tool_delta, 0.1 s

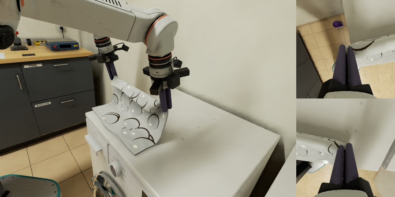R 74 261 476, 21 96 18, 96 -24 14, 8. L -144 262 742, 22 96 18, 63 0 -77, 8. Camera 406, 3 44 90, 100 -6 0

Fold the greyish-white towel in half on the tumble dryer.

R507511512494503500496 L513500513500506500492
